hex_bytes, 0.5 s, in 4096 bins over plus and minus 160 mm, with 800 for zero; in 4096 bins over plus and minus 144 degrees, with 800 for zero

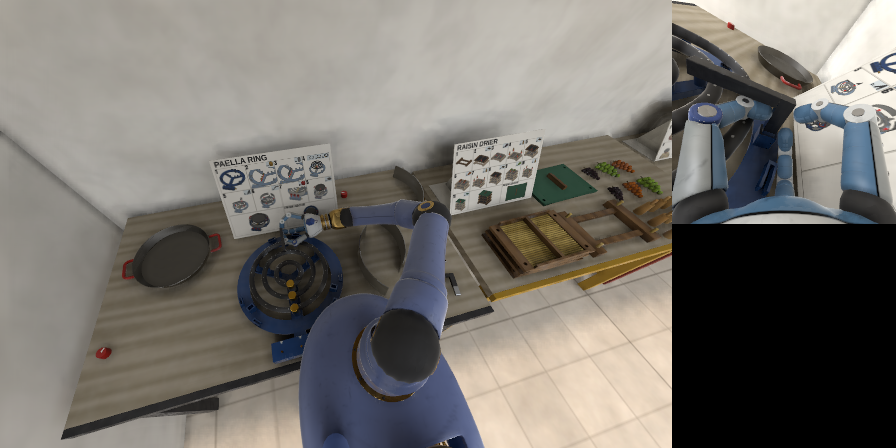R -197 729 496, -97 9 -21, -21 3 98, 26, tips 0 -23 133, 17 11 132, -16 11 131. Base. Camera 808, 0 81 59, 100 0 0

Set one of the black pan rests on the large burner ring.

81A7FF787800800800CE48008097F38008008007EF7FE80A800800800
